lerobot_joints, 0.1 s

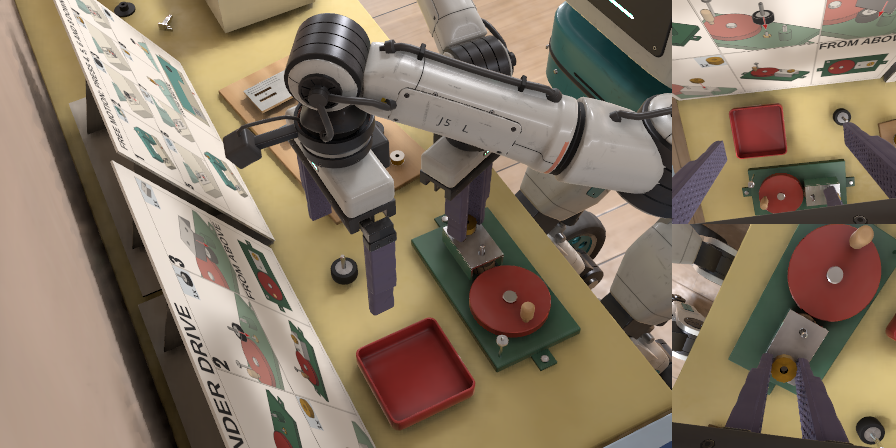R joints 116 -3 -112 91 -62 68 155, 380 70 59, 0 0 -100, 95 32 0, 26. L joints 107 15 -84 50 96 -108 37, 578 145 218, 0 0 -100, 0 -100 0, 128. Torso joints 205. Base. Camera 776 627 931, -22 -58 -79, -89 45 -8
{"right_j1.pos": 116.1, "right_j2.pos": -2.5, "right_j3.pos": -112.0, "right_j4.pos": 91.4, "right_j5.pos": -62.3, "right_j6.pos": 68.4, "right_j7.pos": 154.5, "right_grip.pos": 20, "left_j1.pos": 106.9, "left_j2.pos": 15.0, "left_j3.pos": -83.9, "left_j4.pos": 50.4, "left_j5.pos": 96.3, "left_j6.pos": -108.4, "left_j7.pos": 37.4, "left_grip.pos": 100, "t1.pos": 204.9, "forward.pos": 0.0, "left.pos": 0.0, "turn_left.pos": 0.0}

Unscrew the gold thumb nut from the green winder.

{"right_j1.pos": 116.0, "right_j2.pos": -2.5, "right_j3.pos": -111.9, "right_j4.pos": 91.2, "right_j5.pos": -62.5, "right_j6.pos": 68.6, "right_j7.pos": 153.4, "right_grip.pos": 0, "left_j1.pos": 106.9, "left_j2.pos": 14.9, "left_j3.pos": -83.9, "left_j4.pos": 50.4, "left_j5.pos": 96.3, "left_j6.pos": -108.4, "left_j7.pos": 37.4, "left_grip.pos": 100, "t1.pos": 204.8, "forward.pos": -0.1, "left.pos": 0.0, "turn_left.pos": 0.0}
